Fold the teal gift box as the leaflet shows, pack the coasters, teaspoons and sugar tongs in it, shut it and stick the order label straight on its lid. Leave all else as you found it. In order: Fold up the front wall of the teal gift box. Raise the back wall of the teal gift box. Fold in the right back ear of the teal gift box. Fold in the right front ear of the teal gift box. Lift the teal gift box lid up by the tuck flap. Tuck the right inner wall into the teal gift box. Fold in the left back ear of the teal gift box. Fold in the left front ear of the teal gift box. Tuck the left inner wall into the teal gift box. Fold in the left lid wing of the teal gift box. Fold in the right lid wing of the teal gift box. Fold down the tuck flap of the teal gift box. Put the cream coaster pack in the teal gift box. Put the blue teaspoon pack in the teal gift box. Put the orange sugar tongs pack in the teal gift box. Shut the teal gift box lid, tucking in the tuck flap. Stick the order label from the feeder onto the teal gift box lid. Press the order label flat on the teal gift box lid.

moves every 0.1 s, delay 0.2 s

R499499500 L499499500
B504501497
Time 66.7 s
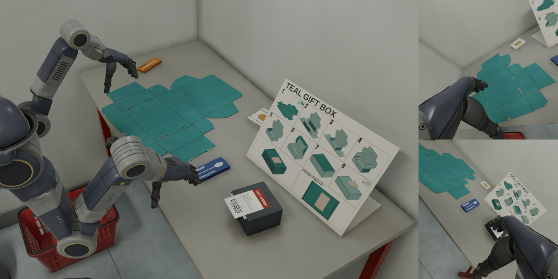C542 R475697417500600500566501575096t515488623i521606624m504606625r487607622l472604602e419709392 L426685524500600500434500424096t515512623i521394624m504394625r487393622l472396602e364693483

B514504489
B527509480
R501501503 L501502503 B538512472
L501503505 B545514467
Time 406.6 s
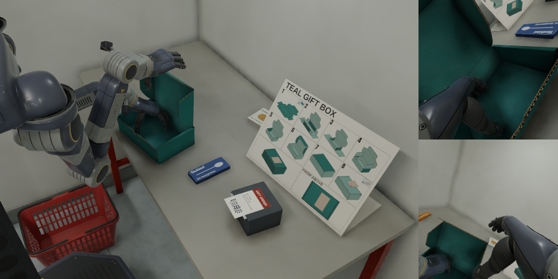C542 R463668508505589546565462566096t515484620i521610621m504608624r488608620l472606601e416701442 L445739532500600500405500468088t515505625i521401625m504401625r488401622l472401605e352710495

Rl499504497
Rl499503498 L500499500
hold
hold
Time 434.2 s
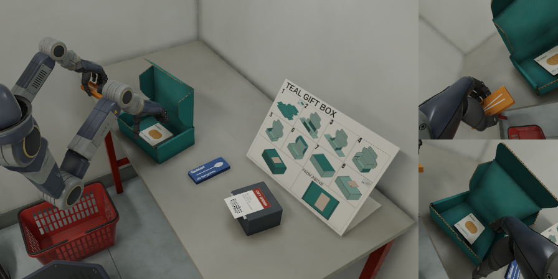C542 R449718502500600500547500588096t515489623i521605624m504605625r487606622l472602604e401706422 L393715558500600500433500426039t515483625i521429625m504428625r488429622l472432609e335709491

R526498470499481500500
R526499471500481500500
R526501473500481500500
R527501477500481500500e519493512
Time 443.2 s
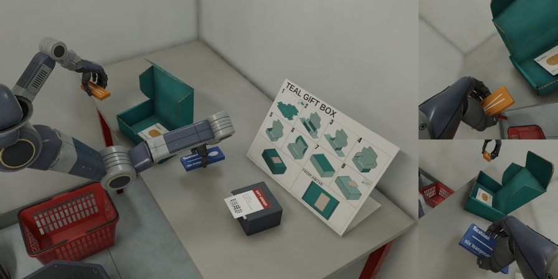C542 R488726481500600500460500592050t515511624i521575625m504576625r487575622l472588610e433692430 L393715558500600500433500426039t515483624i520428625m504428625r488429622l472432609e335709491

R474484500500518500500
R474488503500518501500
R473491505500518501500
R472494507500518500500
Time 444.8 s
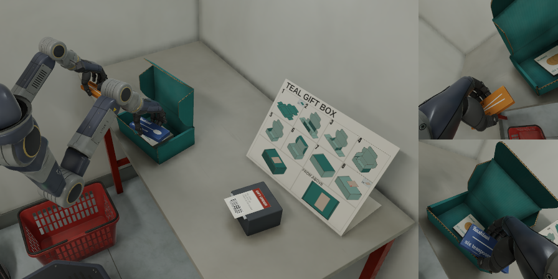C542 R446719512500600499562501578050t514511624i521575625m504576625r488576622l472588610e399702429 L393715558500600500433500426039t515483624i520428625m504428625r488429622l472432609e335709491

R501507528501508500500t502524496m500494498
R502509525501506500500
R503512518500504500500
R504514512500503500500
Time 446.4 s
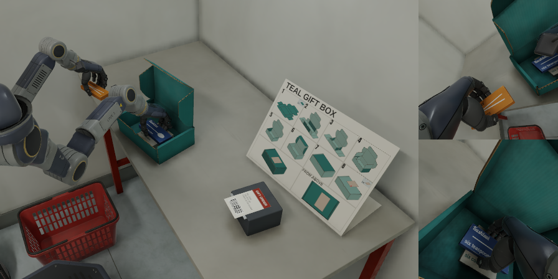C542 R448740530499600499573501568050t515511624i521575625m504575625r488575622l472588609e401696439 L393715558500600500433500426039t515483624i520428625m504428625r488429622l472432609e335709491

hold
R500500498
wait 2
Rt500519498i500489498m500496499r500497500l500501500
Rt500506500i500496500m500499500r500499500
Rt500499500i500501500m500501500r500501500
Rt500498500i500502500m500502500r500502500l500502499
Rt500497500i500504500m500503500r500504500l500503499
Rt500496500i500504500m500504500r500505500l500504499
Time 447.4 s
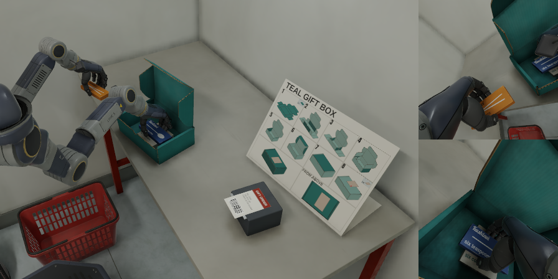C542 R448740530500600499573501568054t515508624i521577625m504577625r488577622l472590609e401696439 L393715558500600500433500426039t515483624i520428625m504428625r488429622l472432609e335709491

Rt500492500i500514500m500511501r500513500l500508497
R500500499t500497500i500516500r500511500l500505498
Ri500515499l500502499
Ri500505499m500505500l500498501
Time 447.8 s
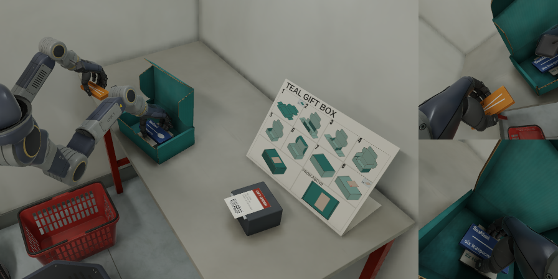C542 R448740530499600499573501568070t515502624i521588626m504585625r488588622l472596606e401696439 L393715558500600500433500426039t515483624i520428625m504428625r488429622l472432609e335709491

Ri500498500m500505500l500496502
Ri500495501m500505500l500496502
Rt500501500m500504500
R500499499i500498500
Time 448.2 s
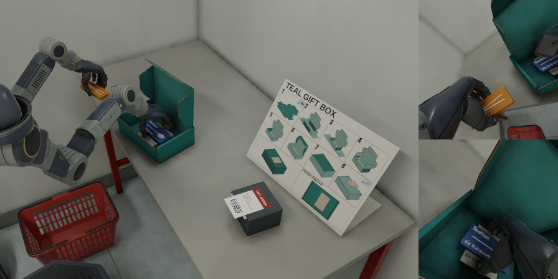C542 R448740530500600499573501568072t515504624i521591625m504589625r488590622l472593608e401696439 L393715558500600500433500426039t515483624i520428625m504428625r488429622l472432609e335709491

R500497499
R499492499m500500501
R499486499m500498500
R499481498
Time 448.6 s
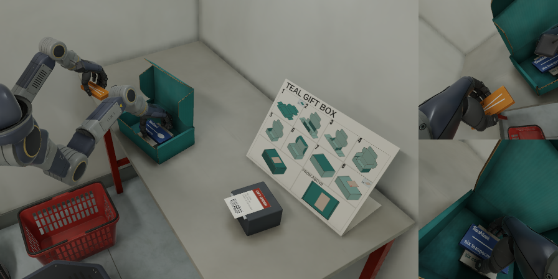C542 R448739530499600499573501568071t515504624i521589625m504592625r488590622l472590609e401696439 L393715558500600500433500426039t515483624i520428625m504428625r488429622l472432609e335709491

R499477497
R498475495
R497475493501499500500
R497476487501498500500
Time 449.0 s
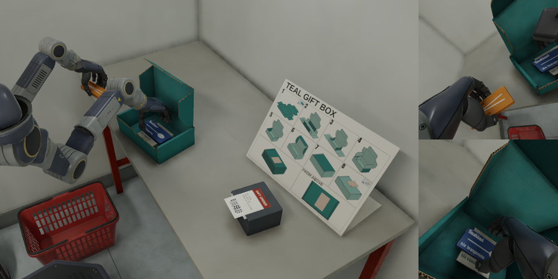C542 R447729529500600500573501568070t515504624i521589625m504590625r488590622l472590609e401696440 L393715558500600500433500426039t515483624i520428625m504428625r488429622l472432609e335709491

R497478480500498500500
R498480471500497499500
R500483464501496499500 L500499498
R502484459501496499500 L501499497
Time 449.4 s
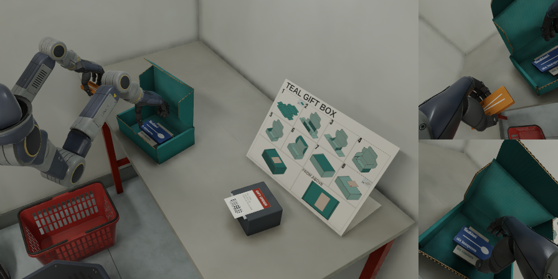C542 R446720522500600500571499571070t515504624i521589625m504590625r488590622l472590609e399699435 L393715558500600500433500426039t515483624i520428625m504428625r488429622l472432609e335709491

R504485457501496499500 L503500495
R508486458501495499500e498510479 L507500491500501500500
R514487459501495499500 L512500486
R521487461501495499500 L519501479501502500500
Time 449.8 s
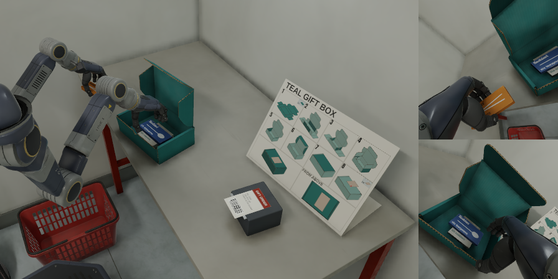C542 R448714504502600503566496575070t515504624i521589625m504590625r488590622l472590609e399705424 L395715556500600500433500426039t515483624i520428625m504428625r488429622l472432609e335709491

R526486461501495499500 L525501474501503500500
R527485462501495499500 L528500471500503500500
R527485463501495499500 L530501470500502500500
R523486468501495499500 L531502470500502500500
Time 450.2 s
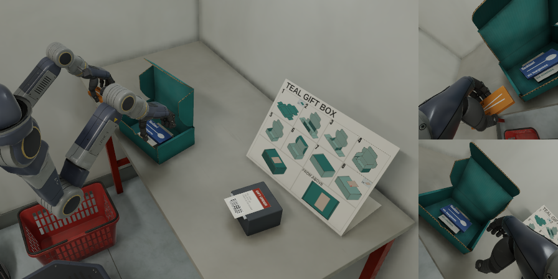C542 R460707486504600505559493581070t515504624i521589625m504590625r488590622l472590609e401707419 L407716545500600500430500429039t515483624i520428625m504428625r488429622l472432609e336709489

R518488475501496499500 L532502470500502500500e506498509
R512492484 L533501472500502500500
R506496491500499500500 L533502474
R502499496 L533503476500502499500
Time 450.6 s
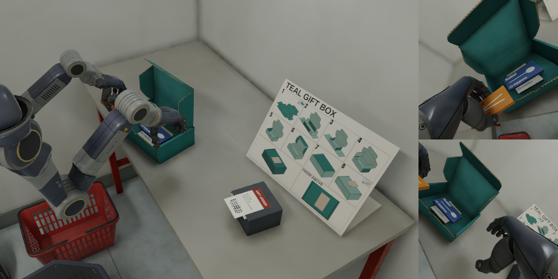C542 R467703477505600507555492583070t515504624i521589625m504590625r488590622l472590609e405706420 L419717534499600501428500430039t515483624i520428625m504428625r488429622l472432609e339708492

R500500498 L533503480
L532503487
L531504493
L529505497
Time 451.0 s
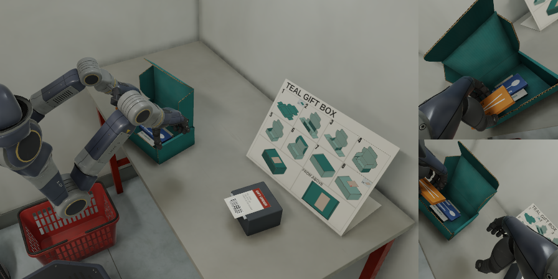C542 R468703476505600507554492583070t515504624i521589625m504590625r488590622l472590609e405706420 L434719526500600501427500432039t515483624i520428625m504428625r488429622l472432609e347706497

L527507500
L522509502
L517512503
L512515504
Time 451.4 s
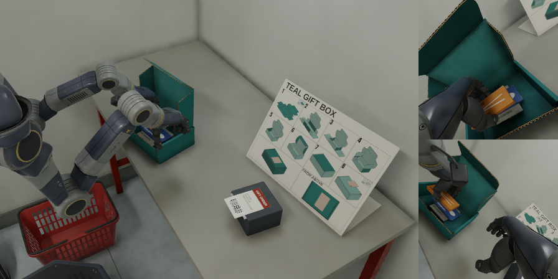C542 R468703476505600507554492583070t515504624i521589625m504590625r488590622l472590609e405706420 L447723526500600500427500432039t515483624i520428625m504428625r488429622l472432609e355703501

L509517503
L505516502
L501515501
L499514500
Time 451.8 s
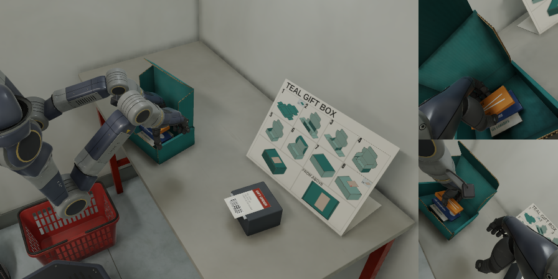C542 R468703476505600507554492583070t515504624i521589625m504590625r488590622l472590609e405706420 L451730527500600500427500432039t515483624i520428625m504428625r488429622l472432609e356702502

L499511500
L499509499
L499507499t501475494i501513497m500507498r500503500
L499505499
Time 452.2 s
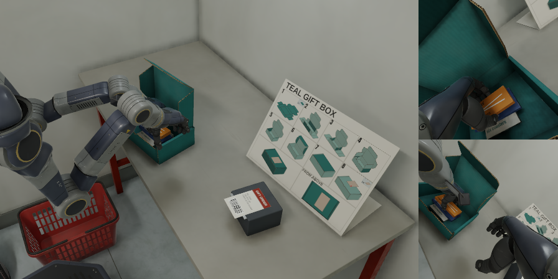C542 R468703476505600507554492583070t515504624i521589625m504590625r488590622l472590609e405706420 L451736527500600501427500432039t515483624i520428625m504428625r488429622l472432609e355703500

L499502499
L499501499
Lr500505499
hold
hold
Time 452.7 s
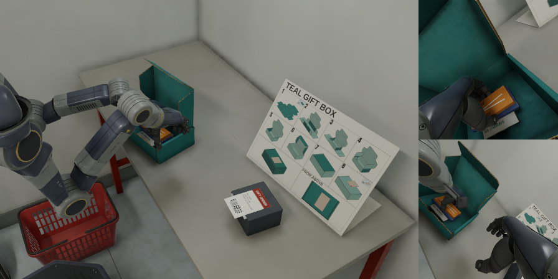C542 R468703476505600507554492583070t515504624i521589625m504590625r488590622l472590609e405706420 L451737527500600501427501432041t515484624i522428625m504428625r487428622l472432609e355703500

hold
Lt501481496i500510498m500505498r501503499
Lt500494499i500503499m500502499r500501500
Lt500501500i500499500m500499500r500499500l500499500
Lt500502500i500498500m500498500r500498500l500497500
Lt500503500i500497500m500497500r500496500l500496500
Lt500504500i500496500m500496500r500495500l500495500
Lt500509500i500488500m500486500r500486500l500482500
Lt500516500i500481500m500477500r500483500l500480499
Lt500521499i500476500m500475500r500478500l500478496
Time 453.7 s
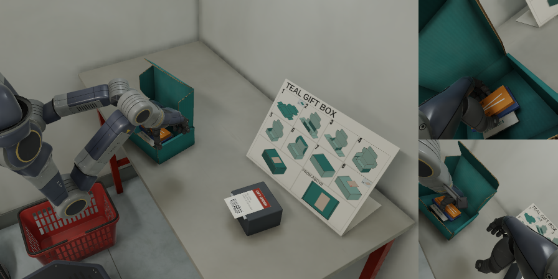C542 R468703476505600507554492583070t515504624i521589625m504590625r488590622l472590609e405706420 L451737527500600501427501432049t515488624i522424625m504424625r487423622l472426609e354703500

Lt500518498i499482499m500480500r500479499l501485494
Li499491499l500489495
Li500496499l500493496
Li500497499
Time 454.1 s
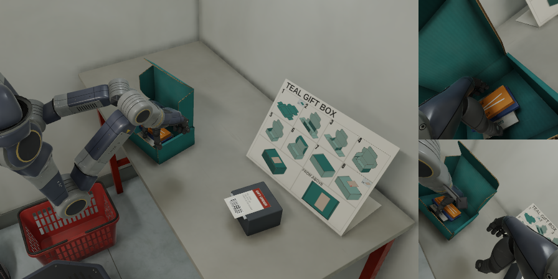C542 R468703476505600507554492583070t515504624i521589625m504590625r488590622l472590609e405706420 L451737527500600501427501432096t515510623i521398625m504396625r487397622l472401605e354703500

hold
hold
hold
hold
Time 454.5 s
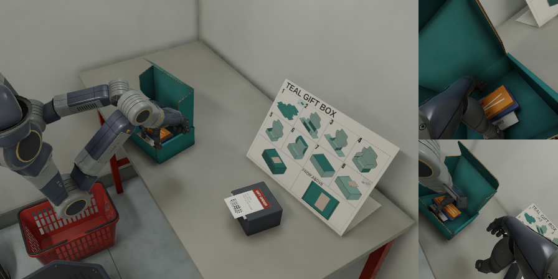C542 R468703476505600507554492583070t515504624i521589625m504590625r488590622l472590609e405706420 L451737527500600501427501432096t515512623i521396625m504394625r487393622l472398604e354703500

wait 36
L499498499
L499496499
L499493499
L499489499
L498484499500501500500
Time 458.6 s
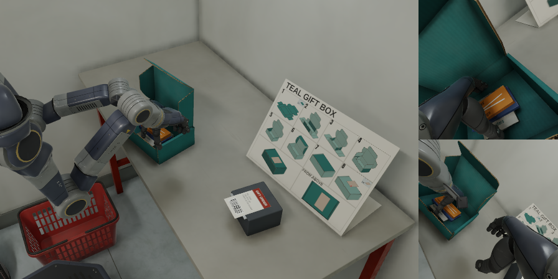C542 R468703476505600507554492583070t515504624i521589625m504590625r488590622l472590609e405706420 L451736527500600501427501432096t515512623i521396625m504394625r487393622l472397603e355703500

L497480499
L494478499500502500500
L492478498500503500500
L488479498500505500500
